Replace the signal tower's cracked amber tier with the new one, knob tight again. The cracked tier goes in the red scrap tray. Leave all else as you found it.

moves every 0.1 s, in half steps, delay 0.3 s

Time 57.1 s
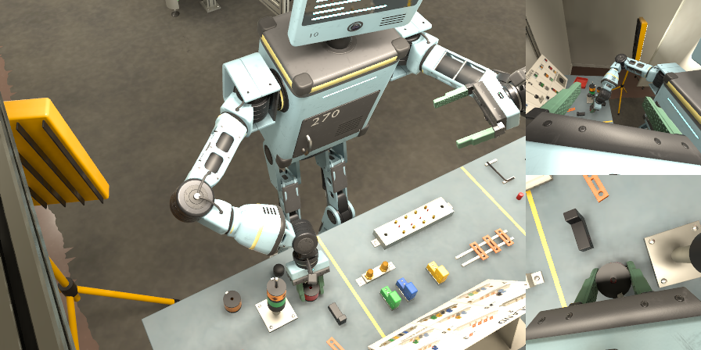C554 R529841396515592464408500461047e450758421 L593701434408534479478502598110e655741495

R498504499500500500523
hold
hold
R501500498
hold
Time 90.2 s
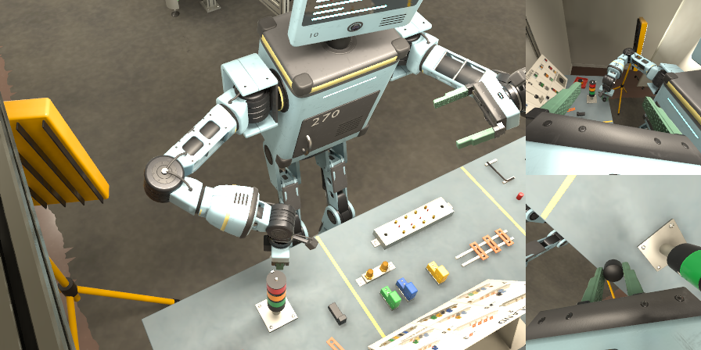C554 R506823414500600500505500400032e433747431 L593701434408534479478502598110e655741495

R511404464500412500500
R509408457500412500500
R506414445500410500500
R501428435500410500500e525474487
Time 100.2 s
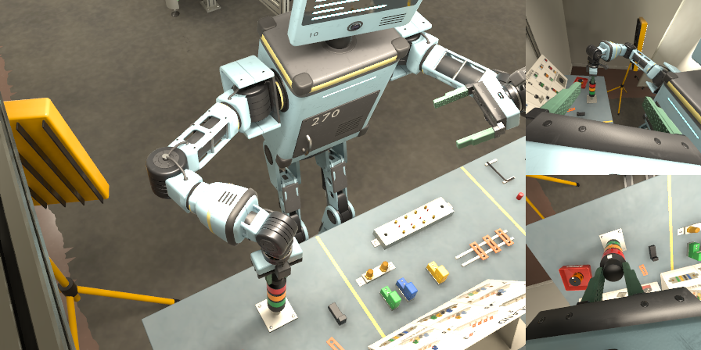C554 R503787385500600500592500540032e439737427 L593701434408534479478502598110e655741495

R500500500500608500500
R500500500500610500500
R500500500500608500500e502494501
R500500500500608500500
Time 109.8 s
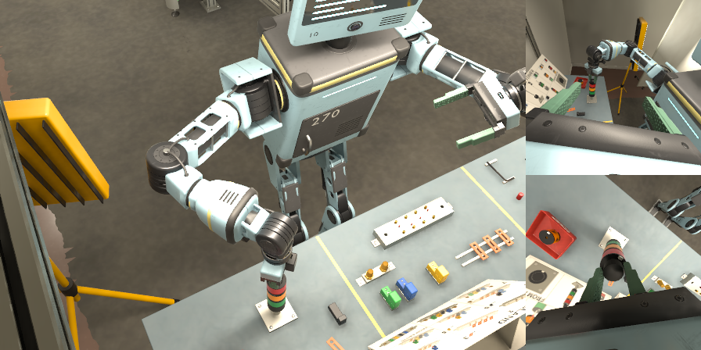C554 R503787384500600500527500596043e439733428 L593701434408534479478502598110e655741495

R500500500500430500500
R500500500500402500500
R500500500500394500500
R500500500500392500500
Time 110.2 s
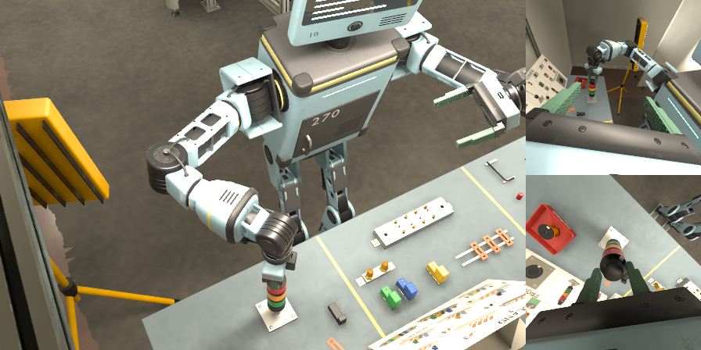C554 R503787384500600500511500599044e439733428 L593701434408534479478502598110e655741495

R500500500500390500500e500498500
R500500500500392500500
R500500500500392500500
R500500500500390500500
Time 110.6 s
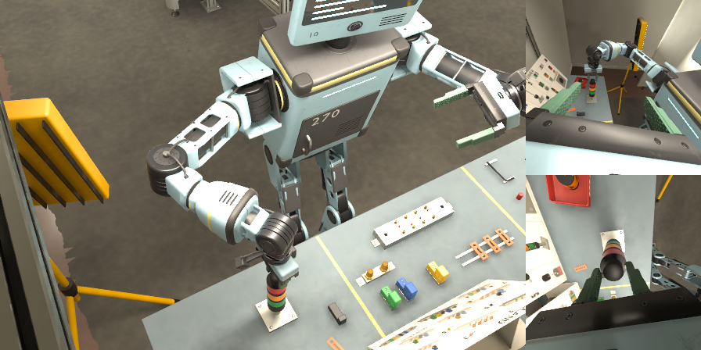C554 R503787385500600500435500576044e439734428 L593701434408534479478502598110e655741495

R500500500498392499500e500500500
R500500500500392500500
R500500500500392500500
R500502500500392500500
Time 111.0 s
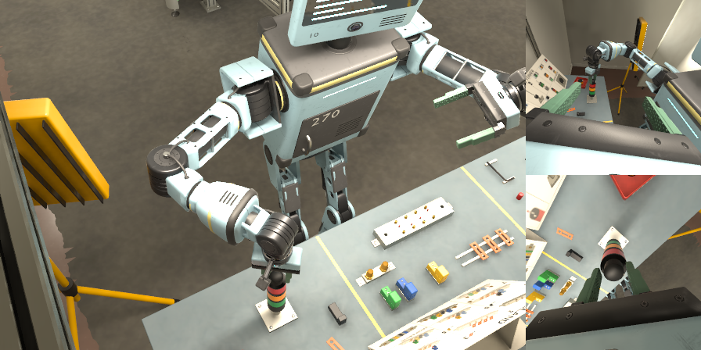C554 R503787385500600500400500504044e439735427 L593701434408534479478502598110e655741495

R498500499500392500500e500500500
R500500500501390498500
R500498500501392498500
R500500500500390500500e500500500
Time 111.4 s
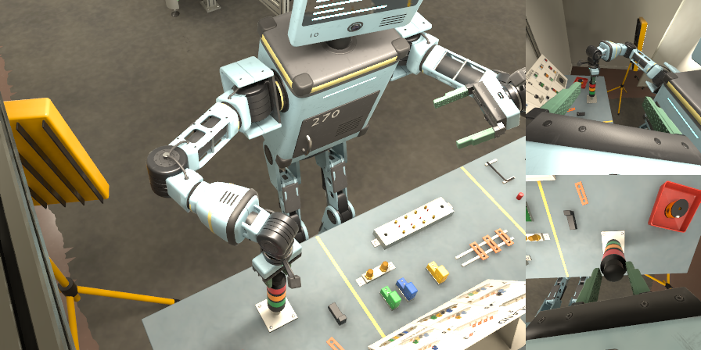C554 R503787384499600500430500429044e439735427 L593701434408534479478502598110e655741495

R500500500500392500500
R500500500500390500500
R500502500500392500500
R500500500500392500500e500498500
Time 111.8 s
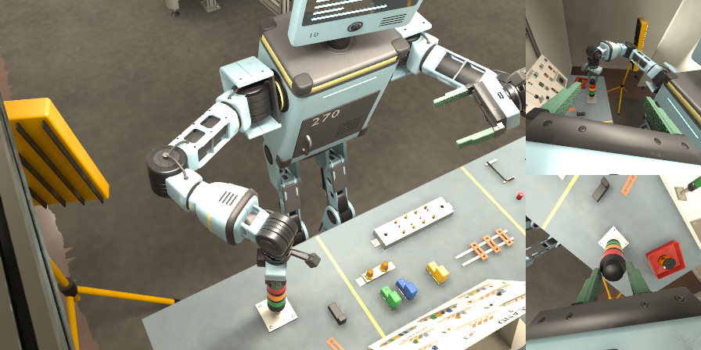C554 R503787384500600500505500400044e439736427 L593701434408534479478502598110e655741495

R500500500500392500500
R500498500500392500500
R500500500500392500500
R500500500500416500500
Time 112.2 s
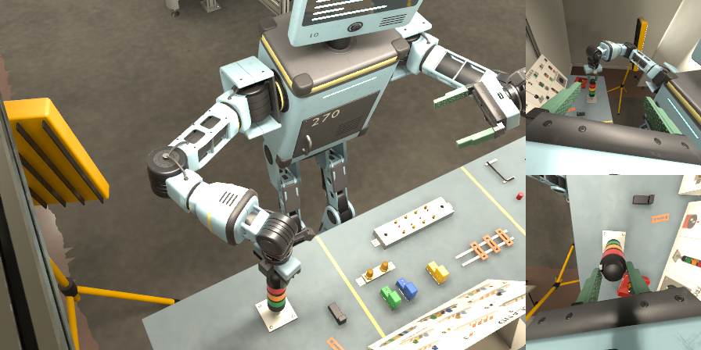C554 R503787384500600500577500437044e439736427 L593701434408534479478502598110e655741495

R500500500500460500500
R500500500500490500500
hold
R500500500500502500460
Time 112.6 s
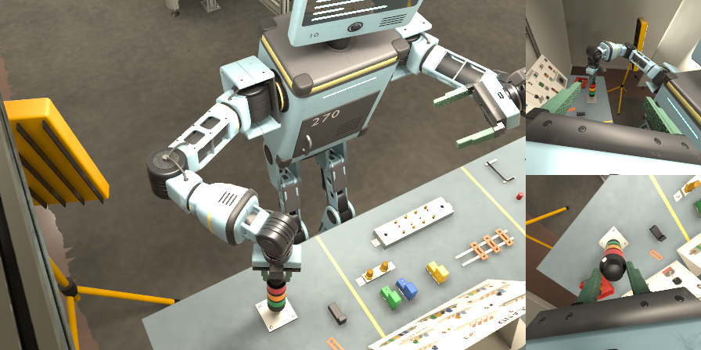C554 R503787384500600500600500500044e439737427 L593701434408534479478502598110e655741495

R500500500500502500460e502492501
R500500500500500500460
hold
R501500498500524500500
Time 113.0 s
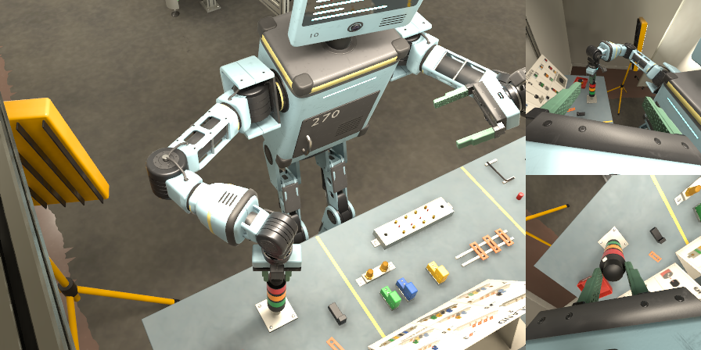C554 R503787385500600500600500501034e439737427 L593701434408534479478502598110e655741495

R501500498500568500500
R500500500500600500500
R500500500500610500500
R500500500500608500500e500494500
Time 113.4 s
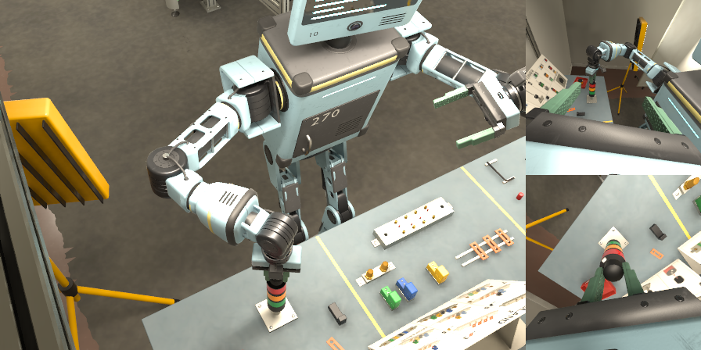C554 R503787385500600500599500487032e439736427 L593701434408534479478502598110e655741495

R500500500500608500500
R500500500500610500500
R500500500500608500500
R500500500500608500500e502492501
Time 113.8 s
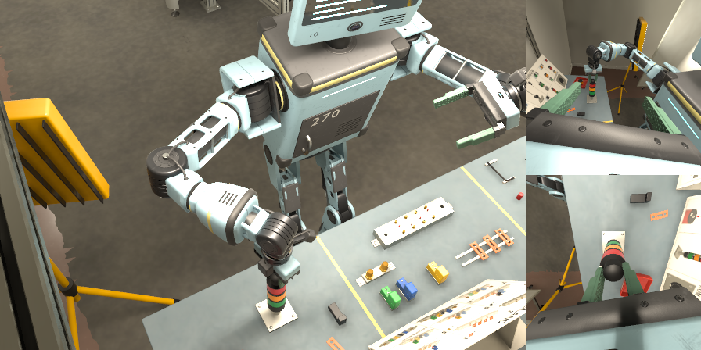C554 R503787385500600500558500418032e439736427 L593701434408534479478502598110e655741495

R500500500500610500500
R500500500500610500500
R500500500500610500500
R500500500500610500500e502496499
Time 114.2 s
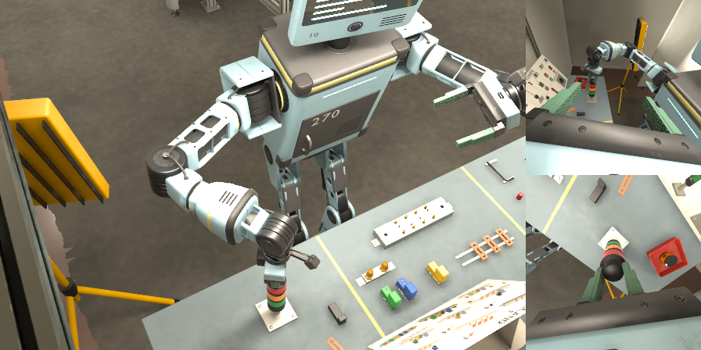C554 R503787384500600500479500402032e439736427 L593701434408534479478502598110e655741495

R500500500502610501500
R500500500500610500500
R500500500500608500500e499492502
R500500500500608500500
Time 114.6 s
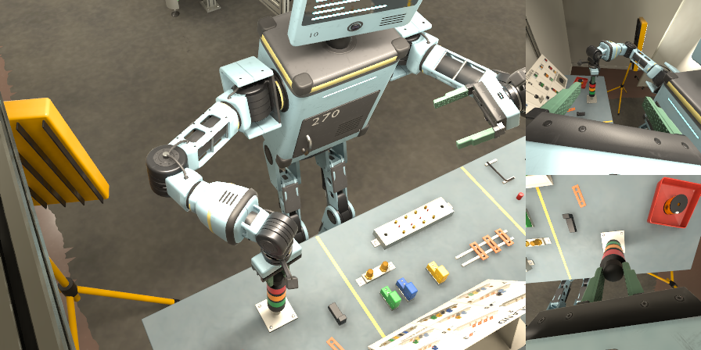C554 R503787384500600500413500451032e439735428 L593701434408534479478502598110e655741495

R500500500500610500500
R500500500500608500500
R500500500500610500500
R500500500500610500500e502496499
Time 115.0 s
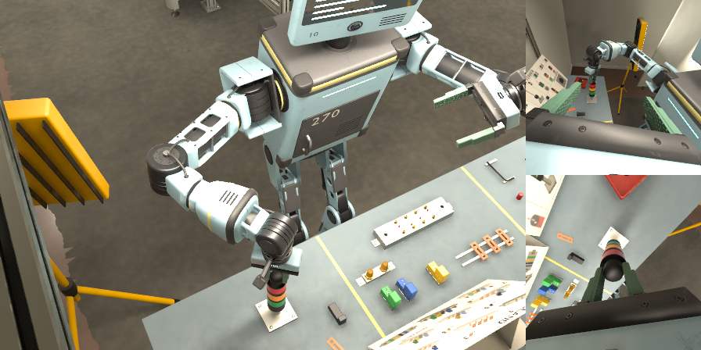C554 R503788384500600500405500531032e439734428 L593701434408534479478502598110e655741495

R500500500500608500500
R500500500500608500500
R500500500500608500500e502492501
R500500500500584500500
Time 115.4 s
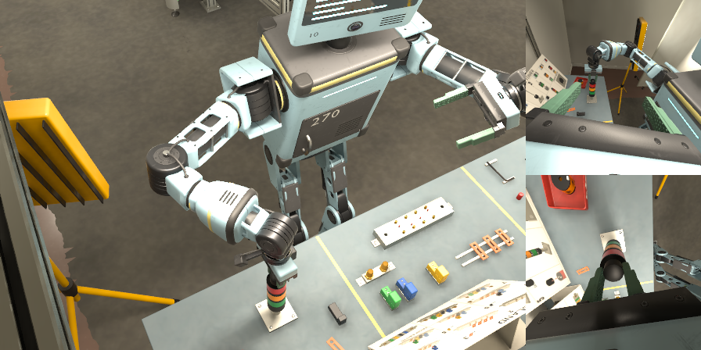C554 R503788384500600500459500591032e439734428 L593701434408534479478502598110e655741495

R500500500500540500500
hold
hold
hold
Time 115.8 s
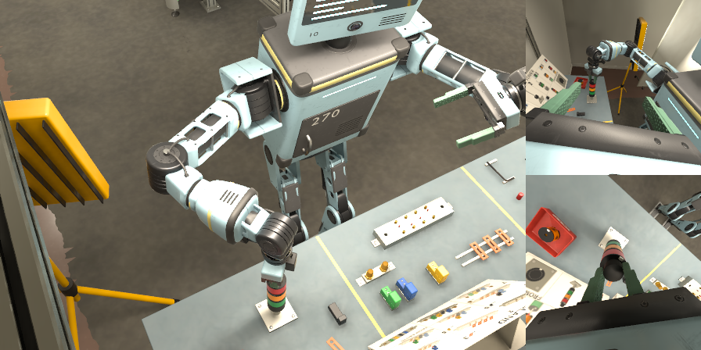C554 R503788385500600500526500597032e439733428 L593701434408534479478502598110e655741495

R500500500500500500514
R501500498500500500511
hold
R502500501
R501500502500476500500
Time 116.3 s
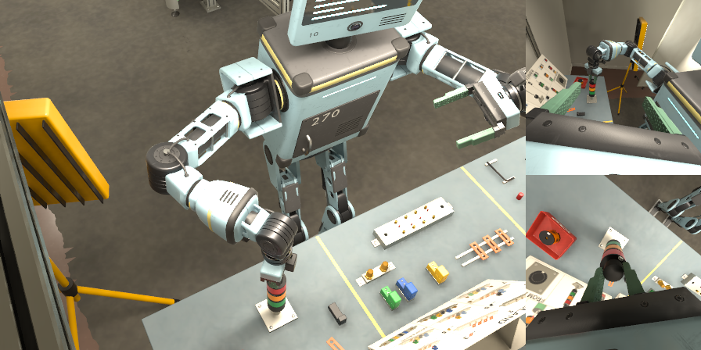C554 R503788384500600500527500596041e439733428 L593701434408534479478502598110e655741495

R500500500500434500500
R498500499500406500500
R500500500500396500500
R500500500500394500500e500498500
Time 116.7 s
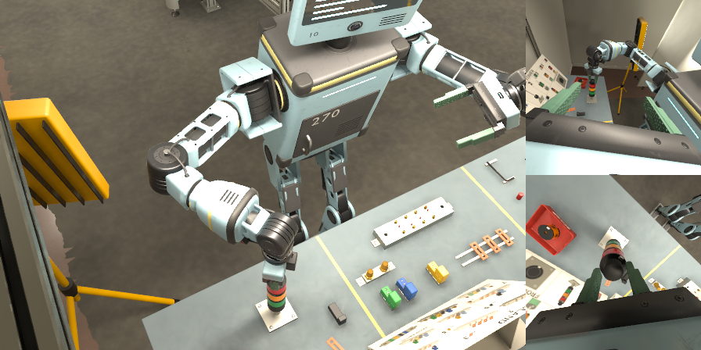C554 R503788385500600500513500599043e439733428 L593701434408534479478502598110e655741495

R500500500500396500500
R500498500500396500500
R500500500500396500500
R500500500500396500500
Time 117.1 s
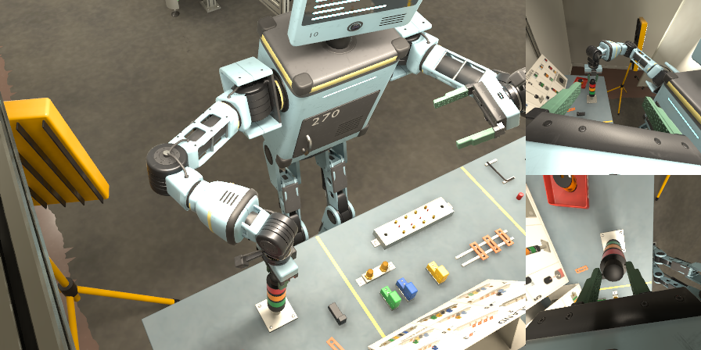C554 R503788384500600500439500579043e439734428 L593701434408534479478502598110e655741495

R500500500500396500500e500498500
R500500500500396500500
R500500500500396500500
R500500500501396498500
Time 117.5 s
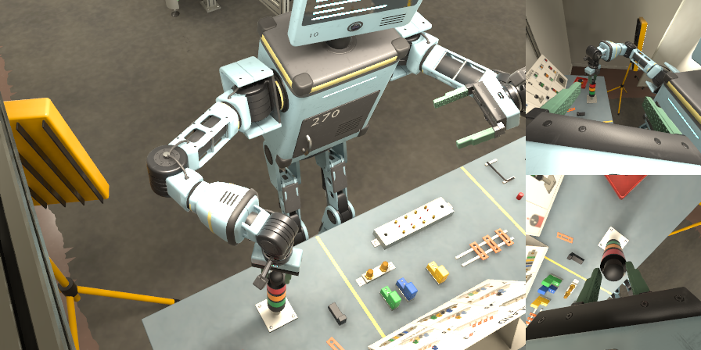C554 R503788384500600500401499512043e439735427 L593701434408534479478502598110e655741495

R500500500501396498500e500500500
R498500499500396500500
R500500500500396500500
R500500500500396500500
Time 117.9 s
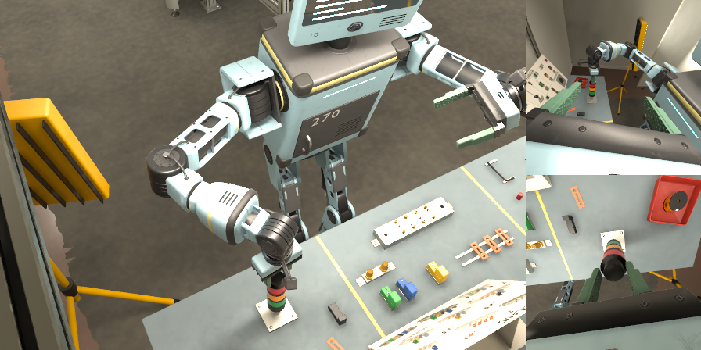C554 R503787384500600500423500437043e439735427 L593701434408534479478502598110e655741495

R500502500500396500500e500498500
R500500500500396500500
R500498500500396500500
R500500500501396498500
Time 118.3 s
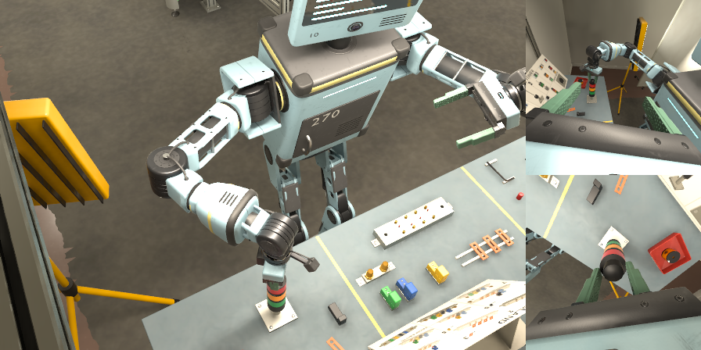C554 R503788384500600500492500400043e439736427 L593701434408534479478502598110e655741495

R500500500501396498500e500502500
R500500500500396500500
R500500500500396500500
R500502500500396500500e500498500
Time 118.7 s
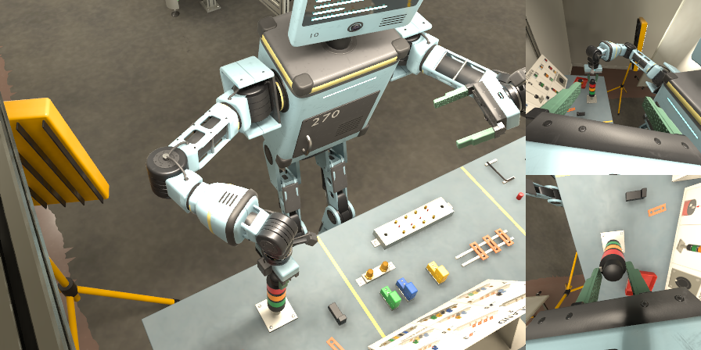C554 R503787384500600500565500424043e439736427 L593701434408534479478502598110e655741495

R500500500500396500500
R502498501500418500500
R500500500500462500500
hold
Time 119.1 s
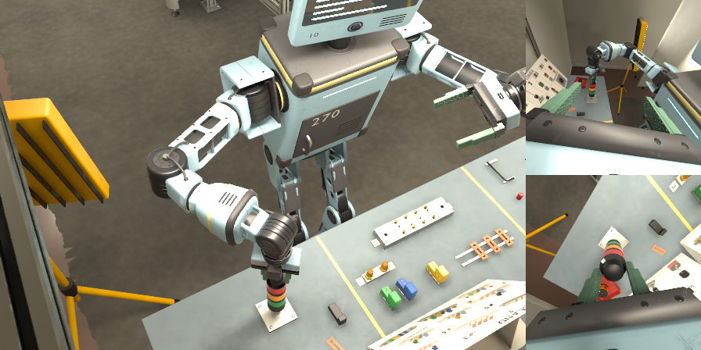C554 R503788384500600500600500494043e439736427 L593701434408534479478502598110e655741495

hold
R500500500500500500460
R500500500500500500460
R500500500500500500461
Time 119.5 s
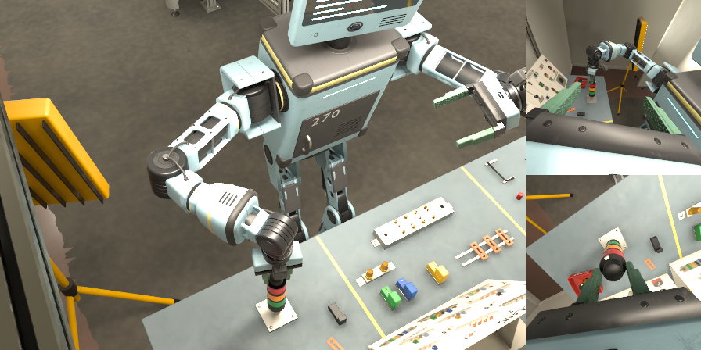C554 R503787384500600500598500521043e439737427 L593701434408534479478502598110e655741495

hold
R500500500500524500500
R500500500500566500500
R500500500500596500500
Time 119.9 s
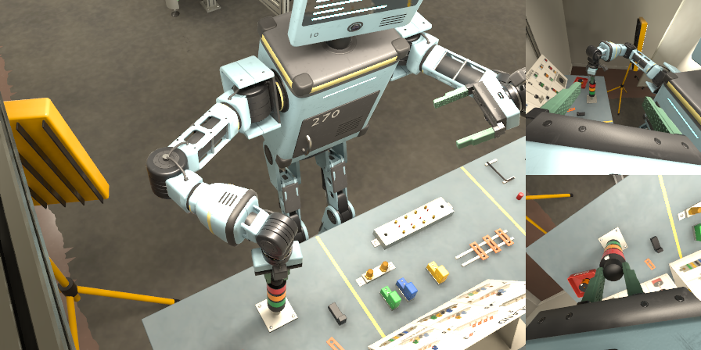C554 R503787384500600500598500521032e439737427 L593701434408534479478502598110e655741495

R500500500500604500500e499490502
R500500500500604500500
R500500500500606500500
R500500500500604500500
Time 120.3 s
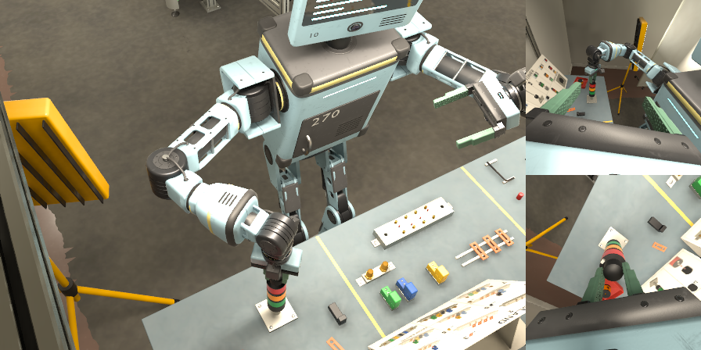C554 R503787384500600500595500468032e439737427 L593701434408534479478502598110e655741495

R500500500500604500500
R500500500500604500500
R500500500500606500500e502490501
R500500500500606500500
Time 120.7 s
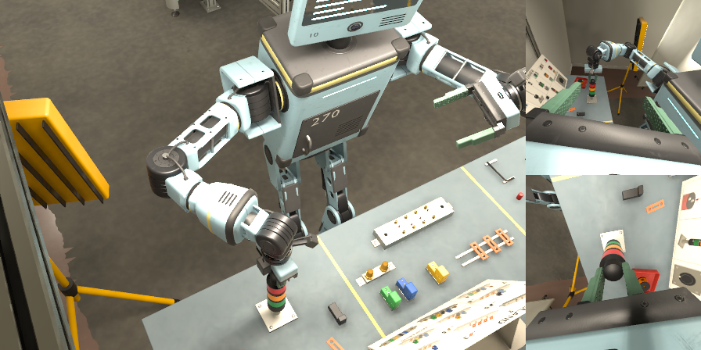C554 R503788384500600500543500410032e439736427 L593701434408534479478502598110e655741495

R500500500502606501500
R500500500502604501500
R500500500502604501500
R500500500502606501500
